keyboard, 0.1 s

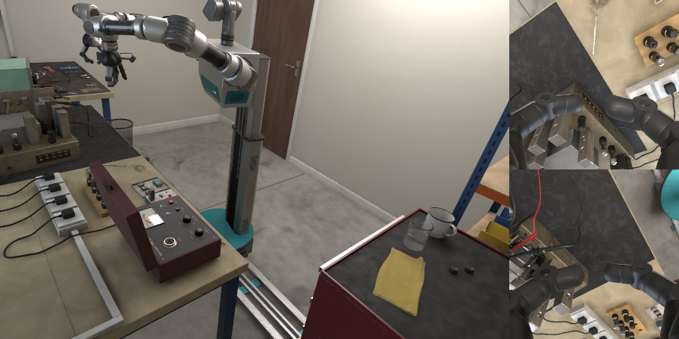R -750 439 1710, 0 100 0, 98 0 18, 15, tips 0 -17 129, 23 99 132, 0 15 131, -23 103 129. L -544 439 1388, 0 100 0, 8 0 -100, 17, tips 0 18 129, 23 -101 131, 0 -16 131, -23 -101 131. Base. Camera 1682, 6 48 87, 99 -11 0

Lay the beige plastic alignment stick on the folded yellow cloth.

L> d1 f8 s1
